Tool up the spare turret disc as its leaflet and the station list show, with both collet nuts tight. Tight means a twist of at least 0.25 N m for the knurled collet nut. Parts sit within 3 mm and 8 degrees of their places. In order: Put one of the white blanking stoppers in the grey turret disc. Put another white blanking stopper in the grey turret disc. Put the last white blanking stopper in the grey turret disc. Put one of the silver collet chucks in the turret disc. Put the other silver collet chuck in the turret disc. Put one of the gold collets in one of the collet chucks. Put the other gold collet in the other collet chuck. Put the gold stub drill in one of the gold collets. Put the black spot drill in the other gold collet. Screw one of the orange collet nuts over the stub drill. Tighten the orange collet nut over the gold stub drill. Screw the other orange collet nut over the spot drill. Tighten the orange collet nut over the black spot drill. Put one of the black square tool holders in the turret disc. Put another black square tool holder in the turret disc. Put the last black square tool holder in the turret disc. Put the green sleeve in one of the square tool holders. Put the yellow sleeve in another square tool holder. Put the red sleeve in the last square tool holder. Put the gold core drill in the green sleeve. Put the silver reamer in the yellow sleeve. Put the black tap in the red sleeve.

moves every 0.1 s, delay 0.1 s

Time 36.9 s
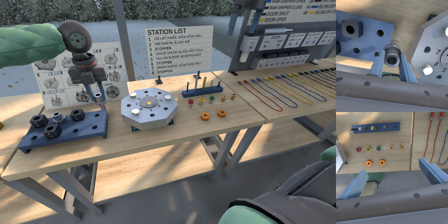C541 R578530414500600500591500542110e660492319 L436577364500600500597500526030e337526283

L553487491e529489532
L552489490e531490532
L553491491e534491533
L553493491
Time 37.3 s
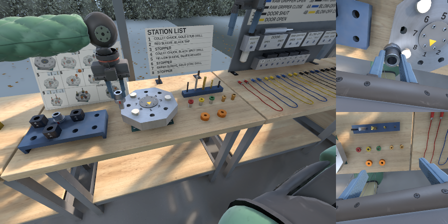C541 R577530414500600500591500542110e660492319 L457573360500600500597500526030e347521295

L554497491
L551501492
L544505493
L530509494
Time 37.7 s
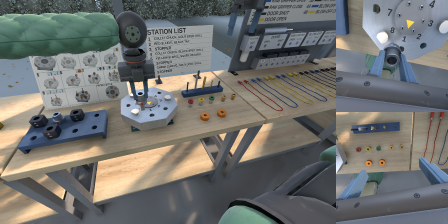C541 R577530414500600500591500542110e660491319 L479573358500600500597500526030e361518307

L517511495
L506507497
hold
hold
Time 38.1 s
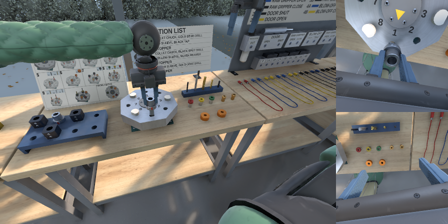C541 R577530414500600500591500542110e660491319 L485577357500600499597500526030e367520312

hold
hold
hold
hold
L499497498
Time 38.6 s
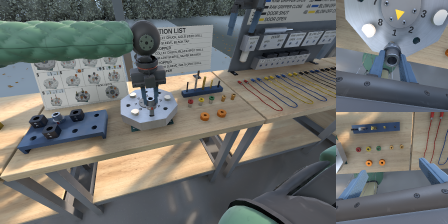C541 R577530414500600500591500542110e660491319 L485577357500600500597500526030e367520312

hold
hold
L499497499
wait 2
L500499499501500500500
L500501498e503500502
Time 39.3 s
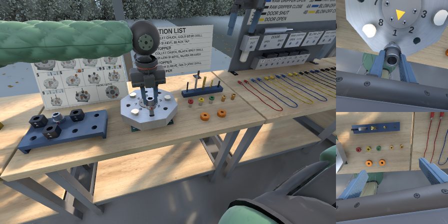C541 R577530414500600500591500542110e660491319 L485577357500600500597500526030e367520312

L500502498
L499502499
L499503499
L499503499
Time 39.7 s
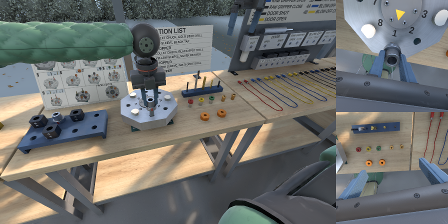C541 R577530414500600500591500542110e660491319 L485579357500600500597500526030e367519312

L500503498
L500504498
L500503498
L499503499
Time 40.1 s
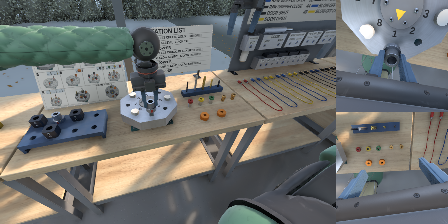C541 R577530414500600500591500542110e660491319 L485581357500600500597500526030e367521312

L499503499
L500503499
L500503498
L500503498
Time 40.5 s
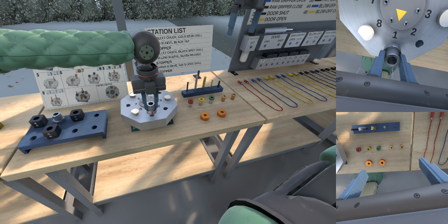C541 R577530414500600500591500542110e660491319 L485583357500600500597500526030e367522313

L499503499
L499503499
L500503499
L500503498
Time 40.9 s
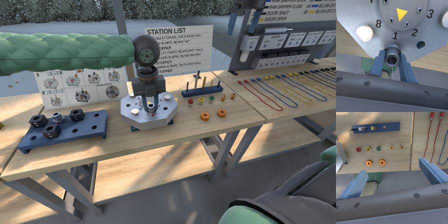C541 R577530414500600500591500542110e660491319 L485586357500600500597500526030e367523313

L500503498
L500503499
L500503499
L499502499
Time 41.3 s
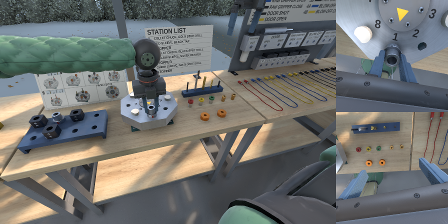C541 R577530414500600500591500542110e660491319 L485588357500600500597500526030e367524313

hold
hold
L500500498500500500510
L500499498500500500509
hold
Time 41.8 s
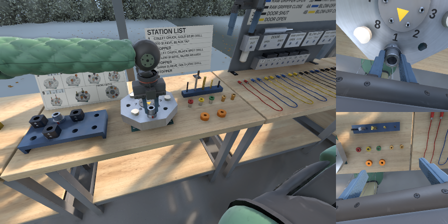C541 R577530414500600500591500542110e660491319 L485588357500600500597500526030e367525314

L499496499
L499486499
L497475499500501500507
L484469498500504500500e491488490
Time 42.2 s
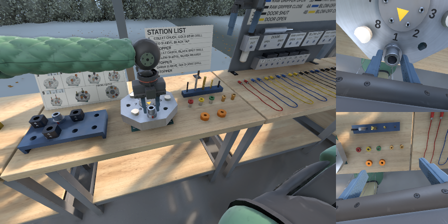C541 R577530414500600500591500542110e660491319 L485587357500600500597500526039e367524313

L468471498500508500500e479490481
L454479498500512500500
L448487499500515500500
L444494499500516500500
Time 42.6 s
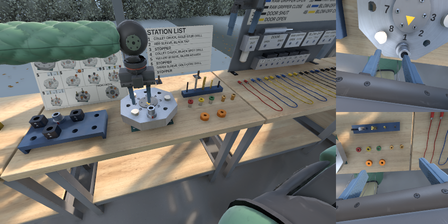C541 R577530414500600500591500542110e659491319 L474576356500600500599500516046e358520306

L446497499500515500500
L446500499500515500500e469512469
L445501499500515501500
L445502498500515501500
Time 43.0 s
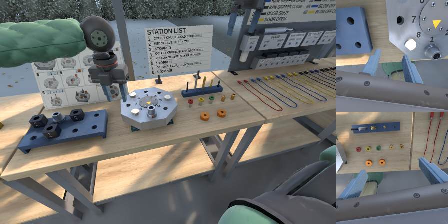C541 R577530414500600500591500542110e660492319 L452575356501600500600499493046e343525291

L445503498500515501500
L445505499500515500500
L446506499500515500500e478512468
L446507499500515500500
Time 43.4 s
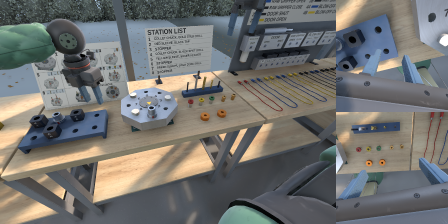C541 R577530414500600500591500542110e660492319 L429577356500600500596500472046e332531277

L446506499500515501500
L445509499500515501500
L446510499500515501500
L449512498500514500500e487511473
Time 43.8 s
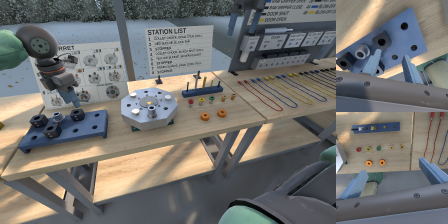C541 R578530414500600500591500542110e660492319 L408580356500600500588500452046e323535262

L454512499500512500500
L467512499500509500500
L480511499500506501500
L491506499
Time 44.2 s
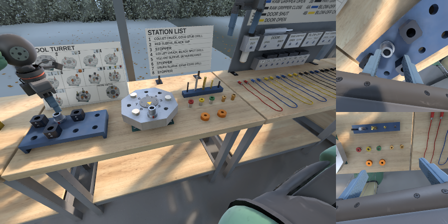C541 R578530414500600500591500542110e661492320 L390586356501600500578499438046e319539252

hold
hold
hold
L499505498
L499512499
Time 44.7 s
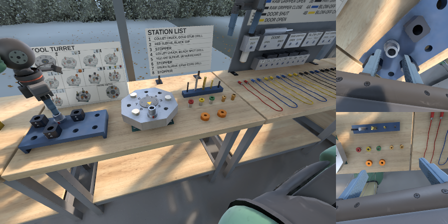C541 R578530414500600500591500542110e661492320 L387588356500600500577500436046e318540251

L499519499
L500521499
L500516498
hold
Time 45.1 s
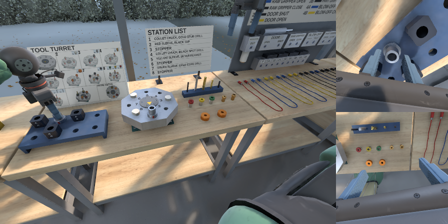C541 R578530414500600500591500542110e661492320 L387595356500600500577500436046e318544251

hold
L499499499501501500460
L499499499500501499460
L500499499500500499460
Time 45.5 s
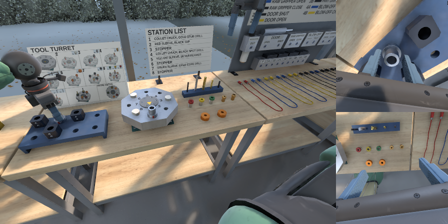C541 R578530414500600500591500542110e661492320 L387596356499600500577500436046e318545250

L500499499500499500462
hold
hold
hold
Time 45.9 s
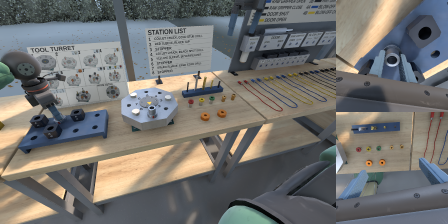C541 R578530414500600500591500542110e661492320 L387596356500600500577500436030e318545250

hold
L500490499
L500480499e502490504
L500470499
L501464499500499500500
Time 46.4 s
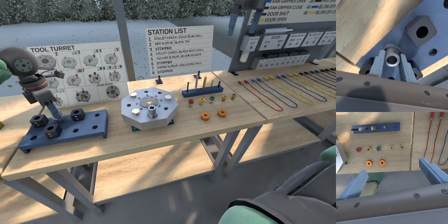C541 R578530414500600500591500542110e661492319 L387592356500600500577500436030e318543250

L511460503500493500500
L524457509501485500500
L537464514500476500500e517479536
L545472518500471500500e521481542
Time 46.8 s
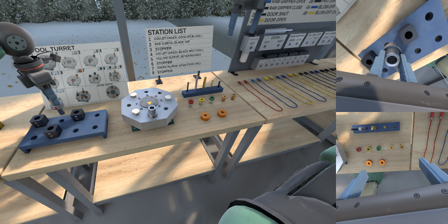C541 R578530414500600500591500542110e661492320 L394577359500600500585500448030e320536255

L550480519500468500500e525483546
L552484520501466500500e527483545
L552488519501466500500e529486545
L553489520501465500500e531487545
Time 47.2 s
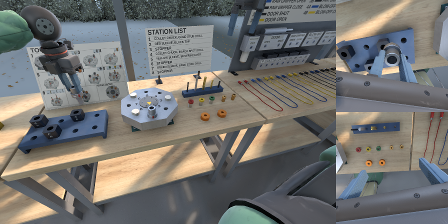C541 R578530414500600500591500542110e660492319 L414570367500600500600500491030e329528271

L554492520500465499500e534487545
L552494520500466499500e535487542
L553495521501465500500e539487543
L552496520501465500500e541487541
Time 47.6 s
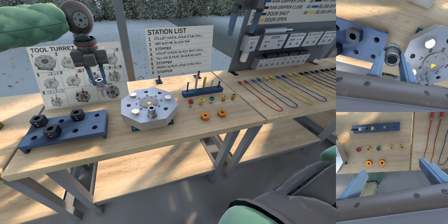C541 R577531414500600500591500542110e660492319 L436567376500600499592500539030e342522288

L554498520501465500500
L553499520501465500500
L553500520501465500500
L552501520501465499500e547493535
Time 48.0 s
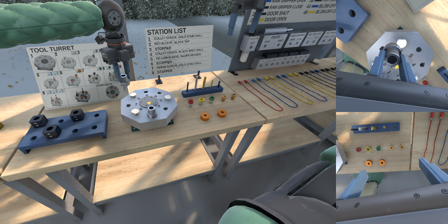C541 R577530414500600500591500542110e660491319 L458568385499600500562501579030e358516303

L552504520501465499500e549493533
L552506520501465500500e551495532
L548509518500468500500e548500529
L543512517501472500500e545502526
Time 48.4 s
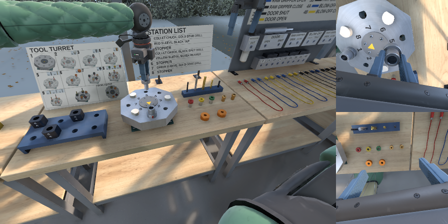C541 R577530414500600500591500542110e660491319 L479570394499600500518500598029e376512315

L530513512501479500500e534506520
L517512506501488500500e520509513
L505507502501495499500e510509508
Le506506505
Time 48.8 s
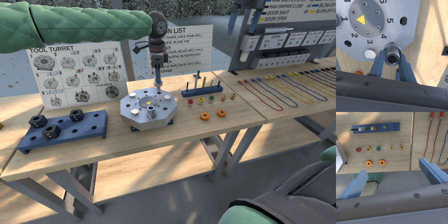C541 R577531413500600500591500542110e659491318 L490577398500600500492500600029e388512322

L499497499
L500497498500500500500
hold
hold
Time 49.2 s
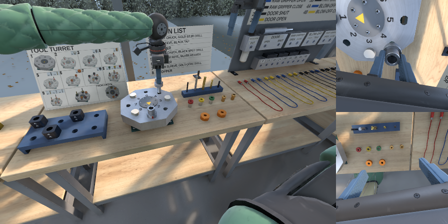C541 R577530414500600500591500542110e660491319 L490577399500600500491500600029e389513323

L499499498500499500500
L499501498
L499502498
L500503499
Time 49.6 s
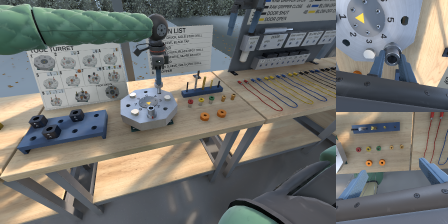C541 R577530414500600500591500542110e660491319 L490578398500600500490500600029e389513323

L500503499
L500504498
L499505498
L499497499
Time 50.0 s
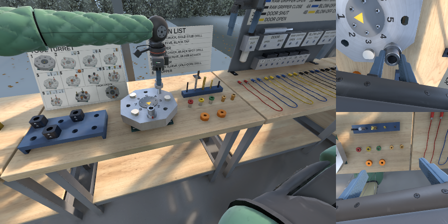C541 R577530414500600500591500542110e659491319 L490579399500600501490499600029e388514323

L499497499
hold
hold
hold
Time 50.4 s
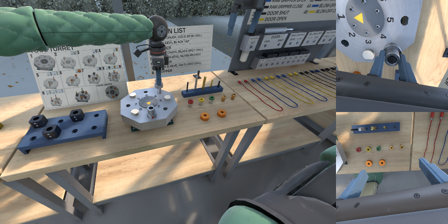C541 R577531414500600500591500542110e659491319 L490579399500600500490500600029e389514323

hold
hold
L499498498
hold
L500498498
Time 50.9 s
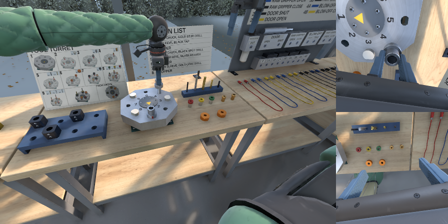C541 R577530414500600500591500542110e659491319 L490579399500600500490500600029e388514323

L500499498499501500500
L500501498
L500503498
L500506498
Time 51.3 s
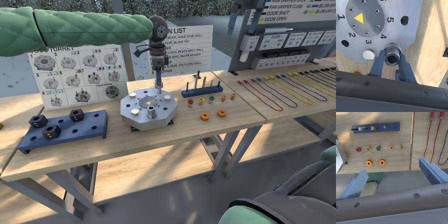C541 R577530414500600500591500542110e660491319 L490579399500600500491500600029e388514323

L499497498500500500500
hold
hold
hold
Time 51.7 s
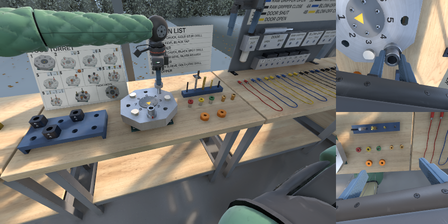C541 R577531414500600500591500542110e659491319 L490579398500600500491500600029e388514323

L500497498
hold
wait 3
L500498499
L500499499
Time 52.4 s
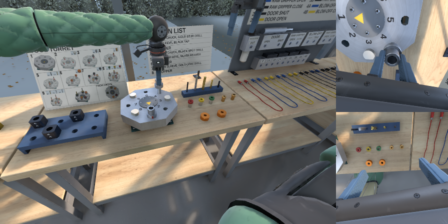C541 R577530414500600500591500542110e660491319 L491579398500600500491500600029e388514323

L500501498
L500503498
L500505498
L500497499
hold
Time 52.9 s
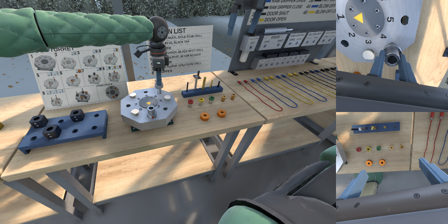C541 R577530414500600500591500542110e660491319 L491579399500600501491499600029e389515324

hold
L499498498
hold
hold
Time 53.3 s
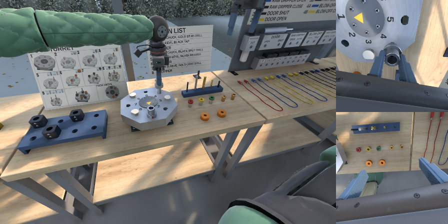C541 R577530414500600500591500542110e659491319 L491579398500600500491500600029e389515324

hold
L500499498
L500500498
L500501498
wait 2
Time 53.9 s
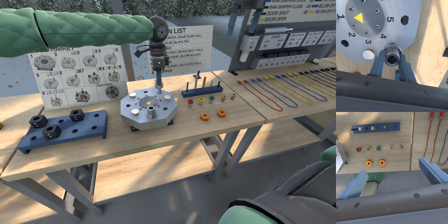C541 R577530414500600500591500542110e660491319 L491579399500600500491500600029e389515324

hold
L500501499
hold
L501500498
L500500497500500499500
hold
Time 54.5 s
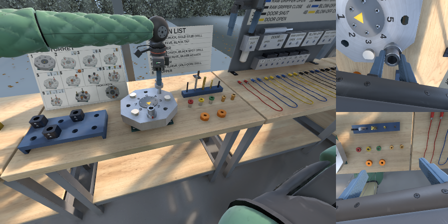C541 R577530414500600500591500542110e660491319 L491579399499600500491500600029e389515324

L499500497
L499501497
L498500498
L499501499
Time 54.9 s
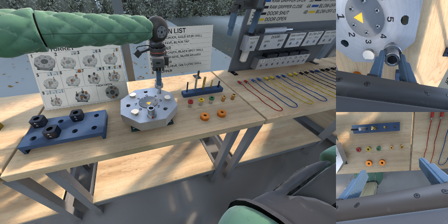C541 R577530414500600500591500542110e660491319 L491579398500600501491499600029e388515323

hold
L499500499
L500500500
hold
